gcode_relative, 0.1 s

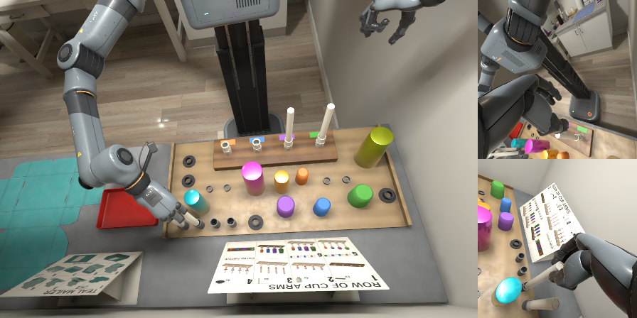R 642 -230 264, 0 1 -100, 76 66 1, 12, tips 17 31 123, 25 60 124, 6 60 125, -13 40 60. L 324 360 472, 2 0 -100, 77 64 1, 42, tips 17 -17 124, 26 -76 125, 6 -76 125, -13 -41 67. Base. Camera 848 23 948, -44 -9 -89, 9 99 -14

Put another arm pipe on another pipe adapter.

T1 G91 G1 X-2.8 Y1.2 Z26.5 A0.0 B-0.2 C2.6 S0.0
T1 M100 (thumb) 0.5 3.6 -1.9
T1 M100 (index) -0.2 -1.8 -0.7
T1 M100 (middle) 0.0 -1.2 -0.7
T2 G91 G1 X0.0 Y0.0 Z0.0 A0.0 B0.0 C0.0 S42.6
